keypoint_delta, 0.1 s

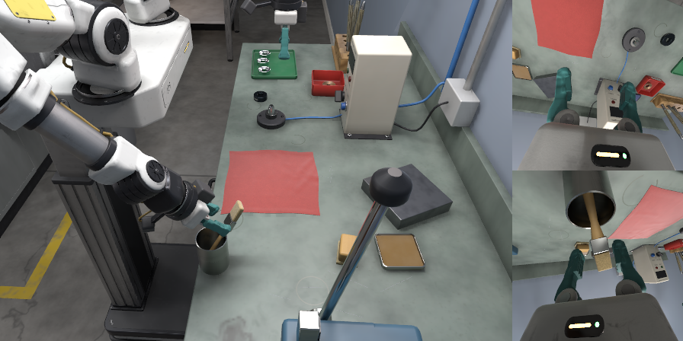R -81 566 496, 54 80 28, -45 0 89, 42. L 62 390 874, 0 100 0, 6 0 100, 72. Camera 704, -1 67 75, 100 1 0

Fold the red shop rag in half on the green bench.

R484472491500500500500500500 L500500500500500500500500500
